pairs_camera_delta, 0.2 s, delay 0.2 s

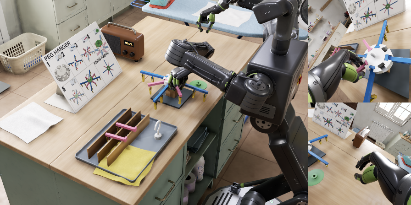R 264 -380 2079, -13 91 40, -92 -26 29, 15, tips 15 31 125, 24 62 125, 6 62 125, -10 41 66, -21 39 59. L 109 -72 1870, -7 83 55, 97 -6 22, 20, tips 15 -29 124, 23 -64 125, 6 -64 125, -10 -40 63, -22 -39 56. Base. Camera 1162, 0 -80 -60

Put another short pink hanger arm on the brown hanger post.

R: rotation rx=+0.1 ry=+0.0 rz=+0.0 grip=+1 thumb thumb_x=+0 thumb_y=+0 thumb_z=+0 index index_x=+0 index_y=+0 index_z=+0 middle middle_x=+0 middle_y=+0 middle_z=+0 ring ring_x=+0 ring_y=+0 ring_z=+0 little little_x=+0 little_y=+0 little_z=+0 | L: position x=-1 y=-1 z=-1 grip=+1 thumb thumb_x=+0 thumb_y=+0 thumb_z=+0 index index_x=+0 index_y=+0 index_z=+0 middle middle_x=+0 middle_y=+0 middle_z=+0 ring ring_x=+0 ring_y=+0 ring_z=+3 little little_x=+1 little_y=+0 little_z=+4 | base forward=+0 left=+0 turn_left=+0.0
